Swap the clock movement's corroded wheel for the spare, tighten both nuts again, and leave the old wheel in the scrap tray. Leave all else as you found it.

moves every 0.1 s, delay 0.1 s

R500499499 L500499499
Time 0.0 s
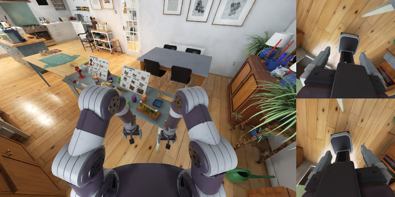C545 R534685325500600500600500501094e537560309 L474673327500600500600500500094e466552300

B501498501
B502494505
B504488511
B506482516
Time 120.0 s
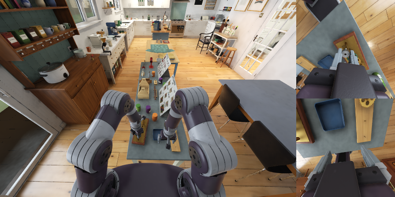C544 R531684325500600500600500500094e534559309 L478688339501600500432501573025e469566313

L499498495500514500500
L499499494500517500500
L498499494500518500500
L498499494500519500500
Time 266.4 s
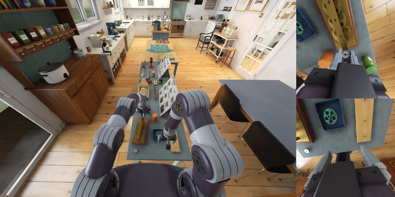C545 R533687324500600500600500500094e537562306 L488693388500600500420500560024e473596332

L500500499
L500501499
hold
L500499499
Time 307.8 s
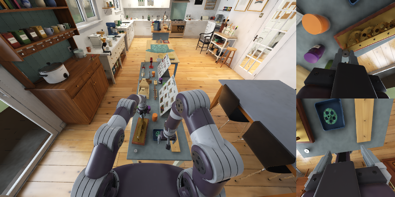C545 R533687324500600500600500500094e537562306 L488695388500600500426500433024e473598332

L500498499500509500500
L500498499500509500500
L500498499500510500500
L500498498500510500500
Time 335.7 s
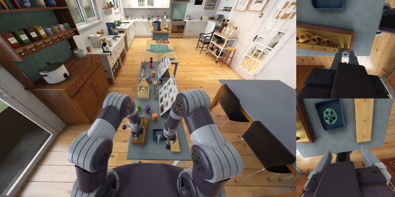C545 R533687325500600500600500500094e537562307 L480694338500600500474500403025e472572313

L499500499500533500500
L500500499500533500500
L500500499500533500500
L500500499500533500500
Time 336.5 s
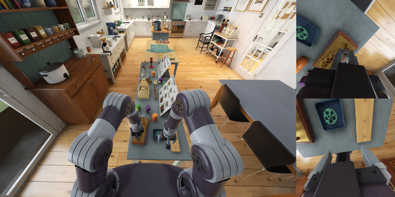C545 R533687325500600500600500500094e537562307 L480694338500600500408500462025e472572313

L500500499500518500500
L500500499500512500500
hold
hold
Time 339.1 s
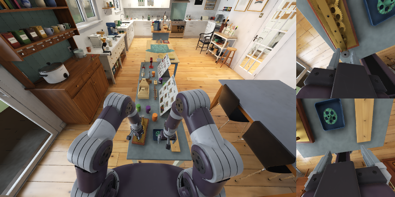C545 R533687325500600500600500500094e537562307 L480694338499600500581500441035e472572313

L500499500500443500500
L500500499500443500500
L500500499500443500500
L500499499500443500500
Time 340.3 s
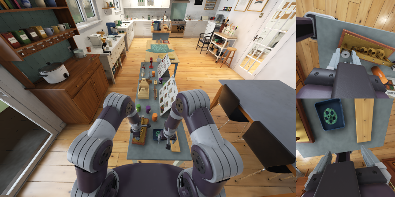C545 R533687325500600500600500500094e537562307 L480694338500600500498500600035e472572313

hold
L500499499500500500486
hold
hold
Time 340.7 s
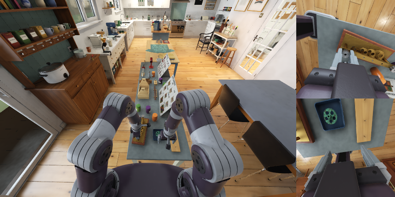C545 R533687325500600500600500500094e537562307 L480694338500600500497500600024e472572313

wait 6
L500499498
hold
hold
L500499498500514500500
L500499498500529500500
L500499498500543500500
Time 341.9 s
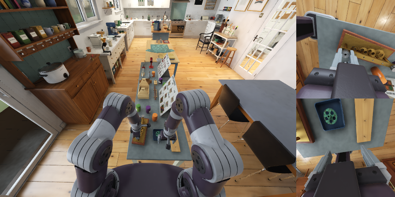C545 R533687325500600500600500500094e538562307 L480694338500600500504500600024e472572313

L500499498500552500500
L500499498500557500500
L500499498500558500500
L500499498500557500500
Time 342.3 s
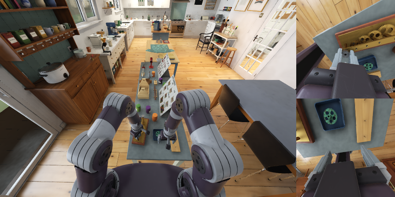C545 R533687324500600500600500500094e538562306 L480694338500600500568500573024e472572313

L500499498500558500500
L500499498500558500500
L500499498500558500500
L500499498500557500500
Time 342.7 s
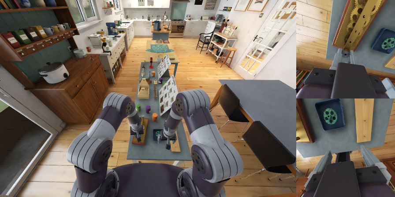C545 R533687324500600500600500500094e538562306 L480694338500600500600500498024e472572313

L499499498500557500500
L500499498500558500500
L500499498500558501500
L500499498500558501500
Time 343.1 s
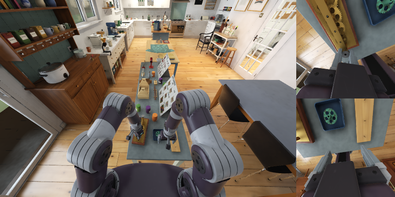C545 R533687324500600500600500500094e537562307 L480694338500600500566500425024e472572313

L500499498500558500500
L500499498500558500500
L500499498500558500500
L500499498500558500500
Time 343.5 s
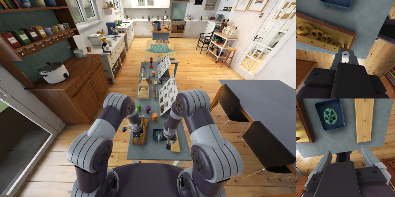C545 R533687324500600500600500500094e538562306 L480694338500600500488500401024e472572313

L500499498500557500500
L500499498500557500500
L500499498500556500500
L500499498500549500500
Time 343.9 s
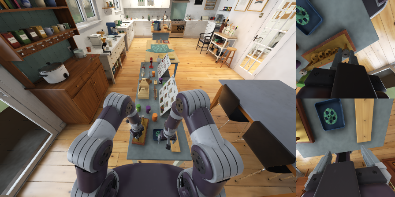C545 R533687324500600500600500500094e538562307 L480694338500600500419500442024e472572313

L500499498500537500500
L500499498500521500500
L500499498500508500500
hold
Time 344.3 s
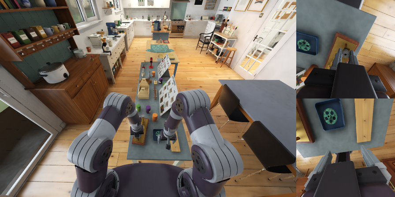C545 R533687325500600500600500500094e538562307 L480694338500600500400500492024e472572313

hold
L500499498500500500514
L500499498500500500511
hold
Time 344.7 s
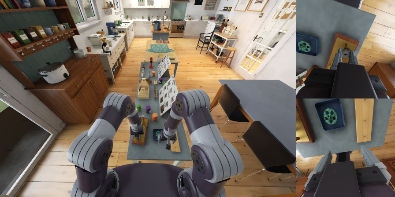C545 R533687325500600500600500500094e538562307 L480694338500600500400500494029e472572313

hold
L500500499500498500500
L499500499500487500500
L499499499500473500500
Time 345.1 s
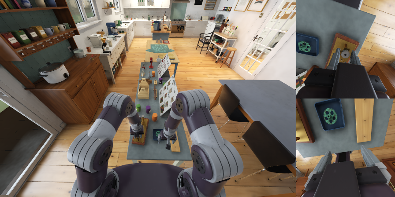C545 R533687325500600500600500500094e537562307 L480694338500600500400500493035e472572313

L500499499500458500500
L500499499500448500500
L500499499500444500500
L500499499500444500500
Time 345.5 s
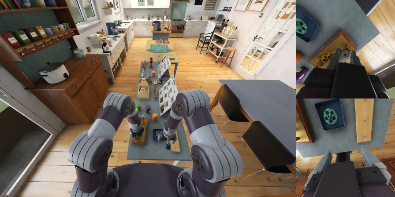C545 R533687325500600500600500500094e537562307 L480694338500600500420500441035e472572313

L500499499500443500500
L500499499500443500500
L500499499500443500500
L500500499500443500500
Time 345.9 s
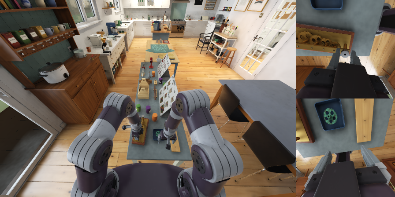C545 R533687325500600500600500500094e537562307 L480694338500600500480500402035e472572313

L500500499500443500500
L500499499500443500500
L500499499500443500500
L500499499500444500500
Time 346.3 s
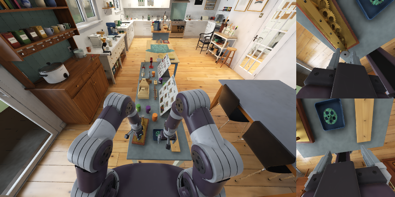C545 R533687325500600500600500500094e537562307 L480694338500600500568500426035e472572313

L499499499500443500500
L499499499500443500500
L500500499500443500500
L500500499500444500500
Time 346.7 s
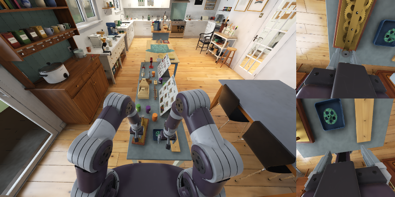C545 R533687325500600500600500500094e537562307 L480694338500600500600500501035e472572313

L500499499500443500500
L500499499500443500500
L500499499500443500500
L500499500501444500500
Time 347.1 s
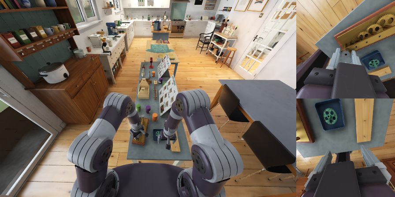C545 R533687325500600500600500500094e537562307 L480695338500600499567501574035e472572313

L500499500501452500500
L500499499500464500500
L500499499500480500500
hold
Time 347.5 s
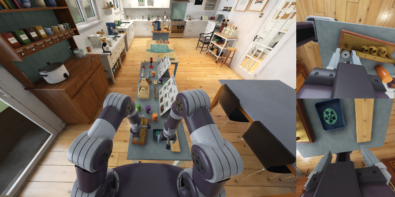C545 R533687325500600500600500500094e537562307 L480694338500600500504500600035e472572313

hold
L500499499500500500485
hold
hold
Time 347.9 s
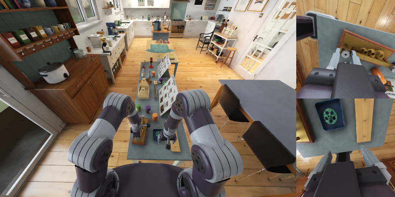C545 R533687325500600500600500500094e537562307 L480694338500600500497500600025e472572313

hold
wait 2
L500499498500514500500
L500499499500529500500
L500499499500543500500
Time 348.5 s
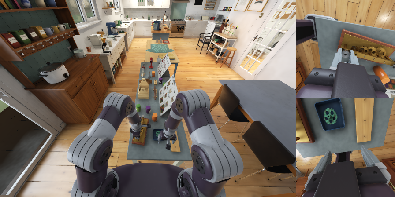C545 R533687325500600500600500500094e537562307 L480694338500600500511500599025e472572313

L499500498500551500500
L499500498500555500500
L500500498500557500500
L500500498500557500500
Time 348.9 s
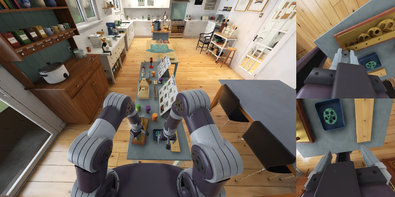C545 R533687325500600500600500500094e537562307 L480694338500600500576500565025e472572313

L500500498499557500500
L500500498499557500500
L500500498500557500500
L499500498500557500500
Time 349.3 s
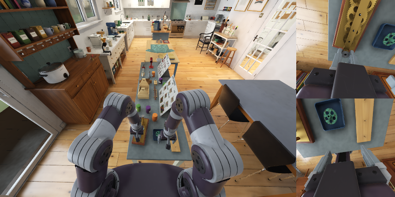C545 R533687325500600500600500500094e538562307 L480694338500600500599500487025e472572313

L499500498500557500500
L499500498500557500500
L499500498500557500500
L499500499500557501500
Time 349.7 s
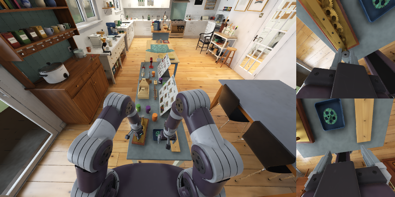C545 R533687325500600500600500500094e537562307 L480694338500600500557500418025e472572313

L499500499500557501500
L499500498500557500500
L500500498500557500500
L500500499500557500500
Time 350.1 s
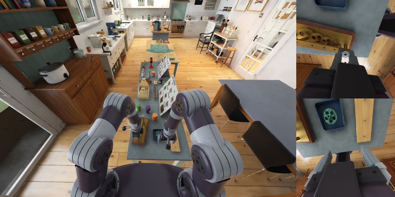C545 R533687325500600500600500500094e537562307 L480695338500600500478500403025e472572314

L500500499500557500500
L500500499500557500500
L500500499500556500500
L500500499500548500500
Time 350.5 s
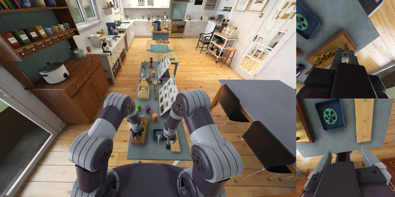C545 R533687325500600500600500500094e537562307 L480695338500600500412500452025e472572314

L500500499500536500500
L500500499500521500500
hold
hold
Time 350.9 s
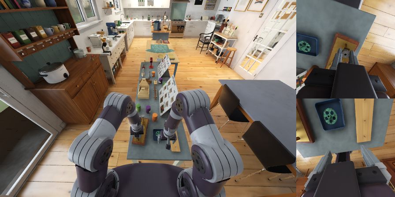C545 R533687325500600500600500500094e538562307 L480695338500600500400500494025e472572314

hold
L500500499500499500514
L500500499500499500510
hold
hold
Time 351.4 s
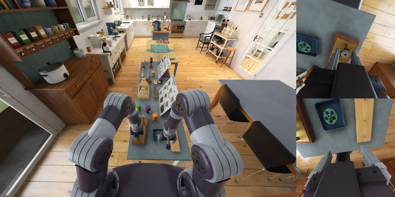C545 R533687325500600500600500500094e537562307 L480695338500600500400500494035e472572314

L500499499500493500500
L500499499500480500500
L500499499501465500500
L499499499501452500500
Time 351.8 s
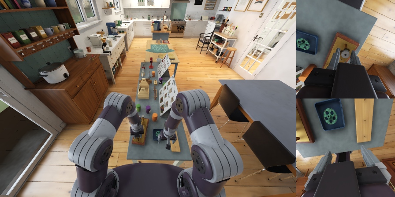C545 R533687325500600500600500500094e537562307 L480695338500600500402500481035e472572314

L499499499500445500500
L500499499500444500500
L500499499500443500500
L500499499500443500500
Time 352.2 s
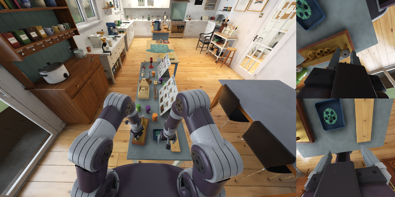C545 R533687325500600500600500500094e537562307 L480695338500600500442500419035e472572314

L500499499500443500500
L500499499500443500500
L500499499500444500500
L500500499500443500500
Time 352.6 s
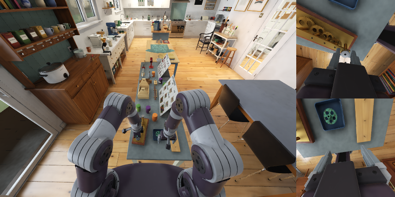C545 R533687325500600500600500500094e537562307 L480695338500600500521500402035e472572313

L500500499500443500500
L500499499500443500500
L500499499500443500500
L500499499500443499500
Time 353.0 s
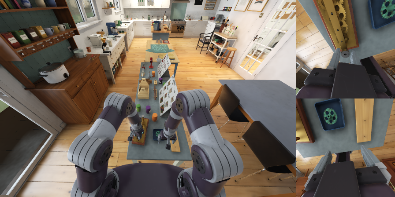C545 R533687325500600500600500500094e537562307 L480695338499600500587500450035e472573313

L500499499500443499500
L500499499500443500500
L500500499500443500500
L500499499500443500500
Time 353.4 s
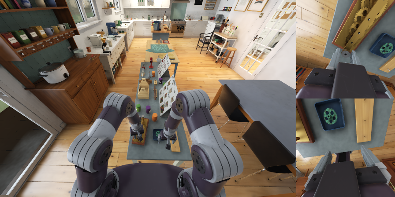C545 R533687325500600500600500500094e537562307 L480695338500600499595500531035e472572314

L500499499500444500500
L500499499500444500500
L500500499500448500500
L499500499500457500500
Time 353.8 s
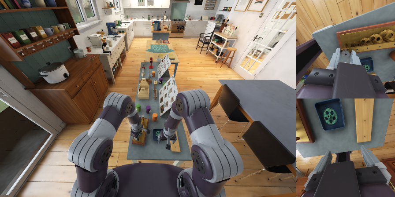C545 R533687325500600500600500500094e537562307 L480695338500600499541500591035e472572314

L499499499501472500500
L500499499501487500500
L500499499500497500500
hold
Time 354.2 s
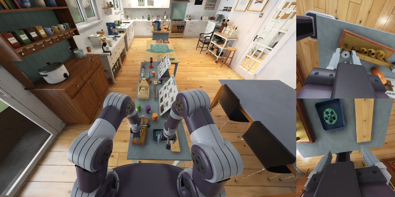C545 R533687325500600500600500500094e537562307 L480695338501600500497500600035e472572314

L500499499500501500486
hold
L500499499500500500500
hold
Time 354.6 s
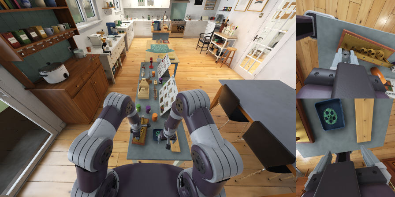C545 R533687325500600500600500500094e537562307 L480695338501600500498500600024e472572314

hold
L500499499500500500496
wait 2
L500500499500514500500
L500500499500529500500
L500500499500542500500
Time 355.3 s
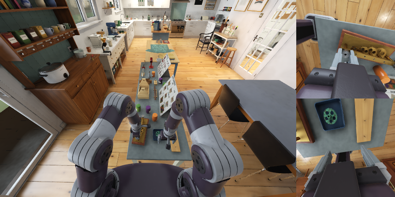C545 R533687325500600500600500500094e538562307 L480695338501600500505500600024e472572314

L500500498500551500500
L500500499500556500500
L500499499500557500500
L500500499500557500500
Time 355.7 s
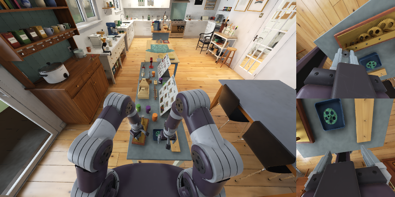C545 R533687325500600500600500500094e538562307 L480695338500600500576500566024e472572314

L500500499500557500500
L500500499500557500500
L500499499500557500500
L500500499500557500500
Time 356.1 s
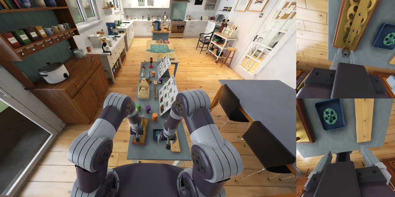C545 R533687325500600500600500500094e538562307 L480695338500600499599500488024e472573314

L500500499500557500500
L500500499500557500500
L500500499500557500500
L500500499500557500500
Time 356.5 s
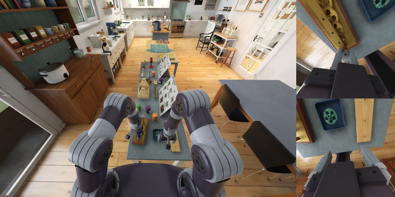C545 R533687325500600500600500500094e538562307 L480695338500600500557500418024e472573314

L500500499500558500500
L500500499500557500500
L500500499500557500500
L500500499500557500500
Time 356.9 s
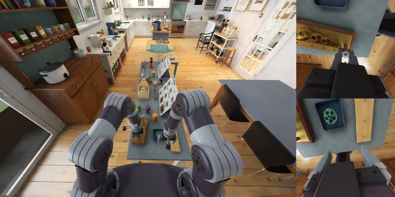C545 R533687325500600500600500500094e538562307 L480695338499600500477500403024e472573314

L500500499500557500500
L500500499500557500500
L500500499500555500500
L500500499500548500500
